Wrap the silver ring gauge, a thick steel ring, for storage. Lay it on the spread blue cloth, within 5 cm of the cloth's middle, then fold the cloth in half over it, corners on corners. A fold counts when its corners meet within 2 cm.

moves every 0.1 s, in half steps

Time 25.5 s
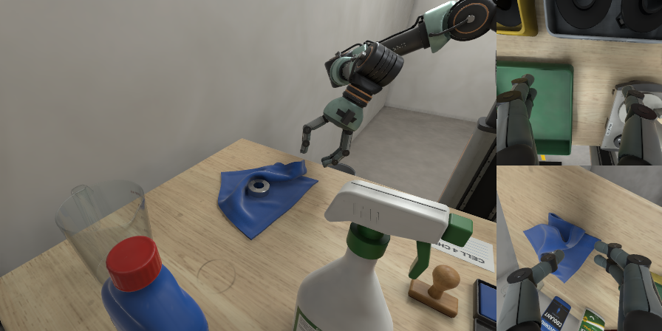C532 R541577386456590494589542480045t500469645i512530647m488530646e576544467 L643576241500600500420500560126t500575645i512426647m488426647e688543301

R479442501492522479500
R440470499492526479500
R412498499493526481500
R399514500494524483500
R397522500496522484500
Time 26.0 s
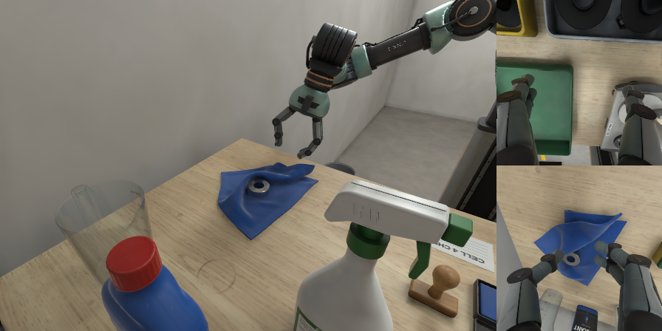C532 R521574386472596496587524457045t500468645i512530647m488530646e570544458 L643576241500600500420500560126t500575645i512426647m488426647e688543301

R397524500496522484500
R405522497499522485500
R414518498501520485500
R422516497501518487500
R434514499502516489500
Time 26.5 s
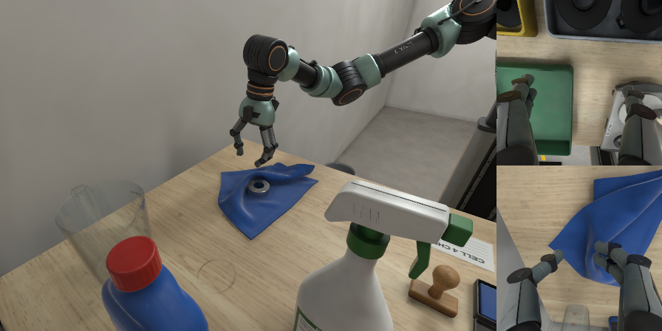C532 R497580386488599498580509441045t500468645i512530647m488530646e566547433 L643576241500600500420500560126t500575645i512426647m488426647e688544301

R442512500502514489500
R451510499503512490500
R460508500503510492500
R468506501503508492500
R484502502
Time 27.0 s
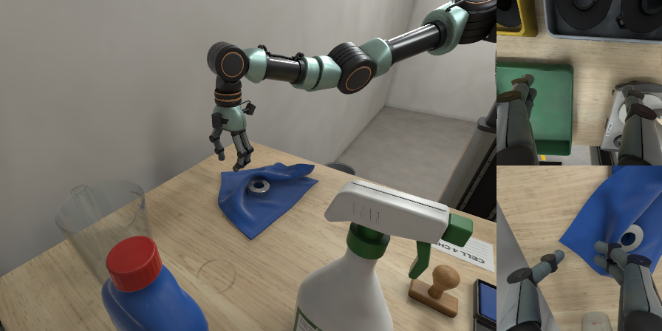C532 R485583386499600500575501434045t500468645i512530647m488530646e561533415 L643576241500600500420500560126t500575645i512426647m488426647e688544301

R498498501
hold
hold
hold
hold
R507512506496498500500
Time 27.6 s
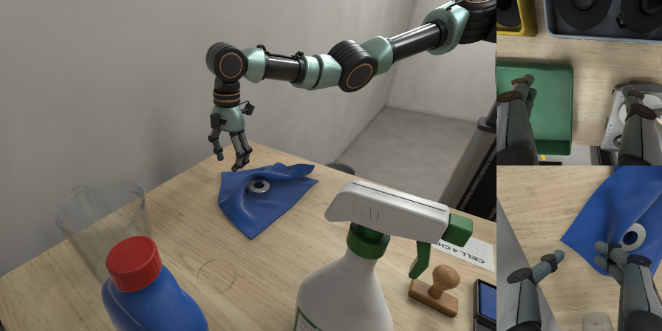C532 R485583386498600501575502434045t500468645i512530647m488530646e561531413 L643576241500600500420500560126t500575645i512426647m488426647e688544301

R509526512489494500500
R509536514487492501500
R509538514489494500500
R507532508493496498500
R505522502t500504500i500496500m500496500
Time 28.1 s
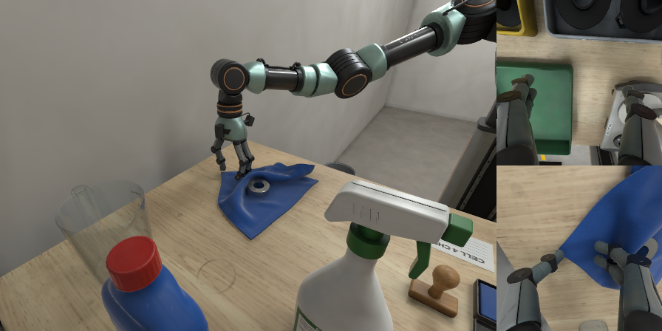C532 R486592388499600492578496438045t500468645i512530647m488530646e562537420 L643576241500600500420500560126t500575645i512426647m488426647e688544301

R507512497t500506499i500495499m500496499
R511502496t500503500i500497500m500497500
R513498495497500499500t500504500i500495500m500496500
R511498496t500504501m500496501
R509498496497500497500i500495500m500496500
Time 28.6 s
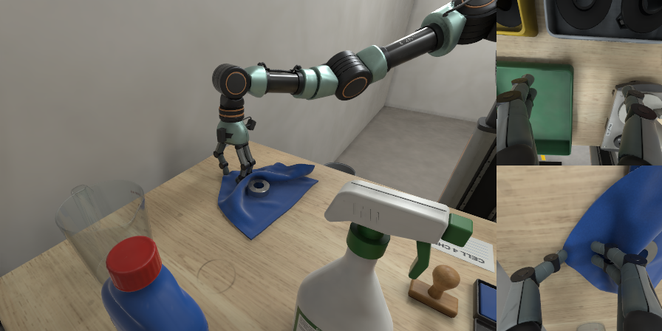C532 R488593387500600491578495438033t500474645i512524646m488525646e563539421 L643576241500600500420500560126t500575645i512426647m488426647e688544301

R511500496t500508500i500495500m500492500
R511500494499500496500t500505500i500495500m500495500
R511500496498500494500t500505500i500495500m500495500
R513500495496500495500t500505500i500495500m500495500
R511500496496500495500i500495500m500495500
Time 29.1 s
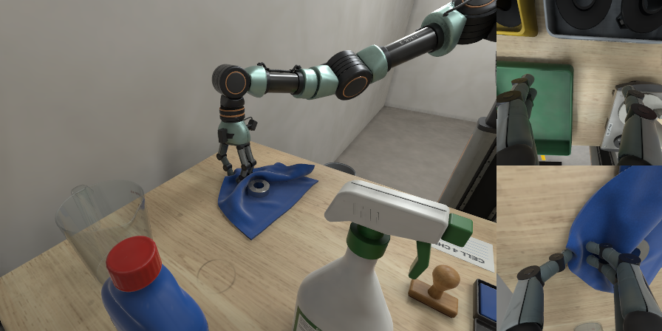C532 R489593386503599489578491438019t500482645i512517646m488518647e563539420 L643576241500600500420500560126t500575645i512426647m488426647e688544301

Rt500505500i500495500m500495500
Rt500504500i500495500m500495500
R506500500t500504500i500495500m500495500
Rt500504500i500495500m500495500
Rt500504500i500495500m500495500
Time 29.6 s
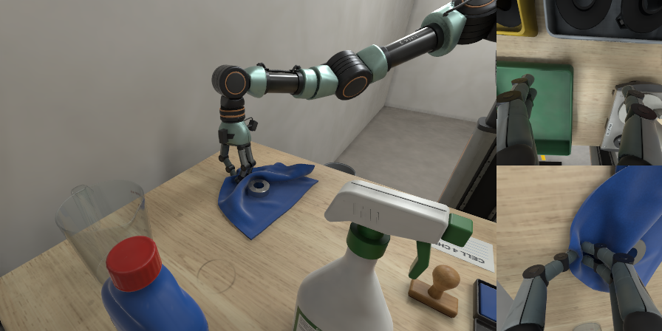C532 R490594385504599488578489439005t500488645i512511647m488511647e562539420 L643576241500600500420500560126t500575645i512426647m488426647e688544301

Rt500504501i500495500m500495500
Rt500504501i500495500m500494500
R504498500t500503500i500494499m500493499
R508486493503502503500t500500499i500493499m500492499
R511470483505506507500i500492499
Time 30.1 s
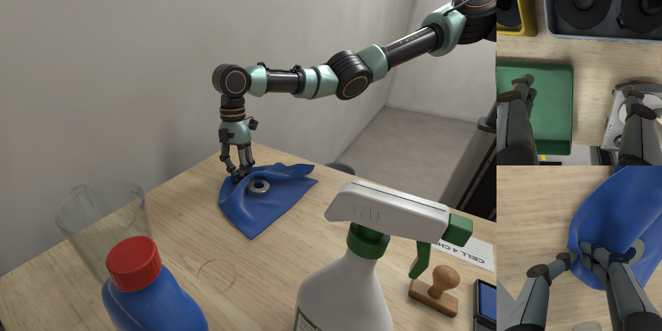C532 R490592385504599489578490438001t500489647i512507648m488507648e563539420 L643576241500600500420500560126t500575645i512426647m488426647e688544301

R516460468509506512500t500508497i500494497m500493497
R520460458512506515500t500519492i500489494m500488493
R524464446515508518500t500528486i500483490m500481489
R525470441517508517500t500529484i500480489m500479488
R526476434518508514500
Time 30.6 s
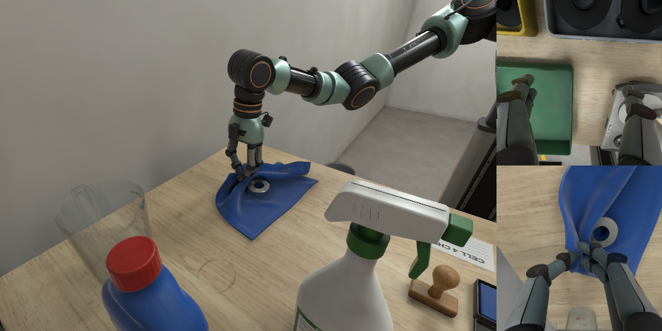C532 R494584373490599500574508433000t500490646i512505647m488505647e566544413 L643576241500600500420500560126t500575645i512426647m488426647e688544301

R526482434520508514500
R523494438519506512500
R522504445518506513500
R520512452516506513500
R520518456513506512500
